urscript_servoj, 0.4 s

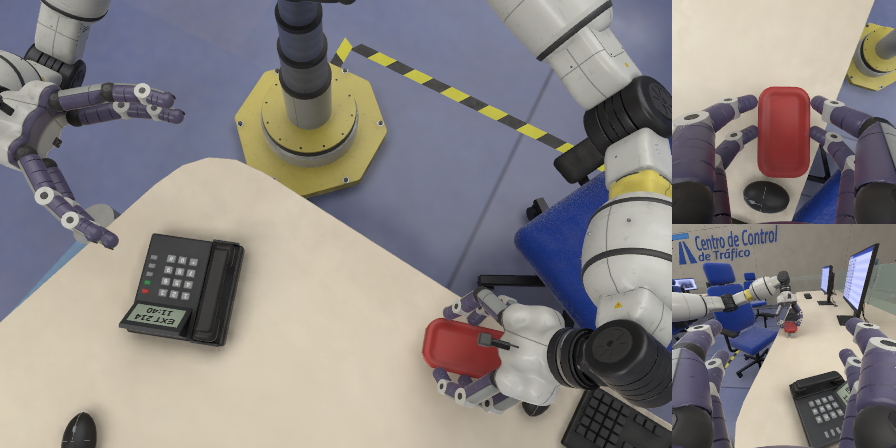R joints 34 25 -6 120 -84 71 -113, 647 -117 312, 22 97 -7, 97 -23 -5, 202, tips 29 -117 235, 29 116 235, -29 116 235, -29 -116 235. L joints 73 46 -51 69 -86 103 -161, 817 476 84, -3 -43 -90, -100 6 0, 87, tips 29 56 235, 29 -57 235, -29 -58 234, -29 59 234. Torso joints 455. Camera 895 253 1031, -28 -5 -96, -17 99 0
servoj([0.5904, 0.4320, -0.0961, 2.0905, -1.4733, 1.2352, -1.9778]) # right
rq_move(0) # right
set_thumb([0.029, -0.117, 0.235]) # right
set_index([0.029, 0.116, 0.235]) # right
set_middle([-0.029, 0.116, 0.235]) # right
set_ring([-0.029, -0.116, 0.235]) # right
servoj([1.2765, 0.8111, -0.8852, 1.2103, -1.4957, 1.7914, -2.8123]) # left
rq_move(144) # left
set_thumb([0.029, 0.056, 0.235]) # left
set_index([0.029, -0.057, 0.235]) # left
set_middle([-0.029, -0.058, 0.234]) # left
set_ring([-0.029, 0.059, 0.234]) # left
set_torso([0.455])

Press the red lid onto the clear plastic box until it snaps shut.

servoj([0.5917, 0.4321, -0.0962, 2.0910, -1.4734, 1.2353, -1.9763]) # right
servoj([1.2835, 0.8106, -0.8828, 1.2059, -1.4895, 1.8010, -2.8094]) # left
set_thumb([0.029, 0.056, 0.234]) # left
set_index([0.029, -0.056, 0.234]) # left
set_middle([-0.029, -0.031, 0.230]) # left
set_ring([-0.029, 0.030, 0.230]) # left
